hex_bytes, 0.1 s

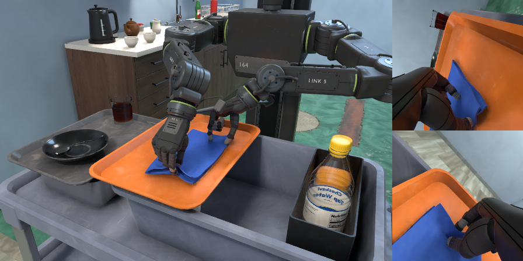R -46 375 579, -1 100 5, -44 4 -90, 0, tips 14 33 103, 15 46 104, 6 38 53, -9 36 47, -18 35 43. L 60 374 725, -24 86 -44, 88 1 -47, 20, tips 12 -17 105, 12 -62 105, 5 -37 62, -8 -34 55, -17 -33 50. Camera 1291, 0 43 90, 100 0 0

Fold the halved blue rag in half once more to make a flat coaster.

7FF7F57D4800800800FFF800800800800800800800800800800800800800800800800800800800800800BCE800800800800800800800800800800800800800800800
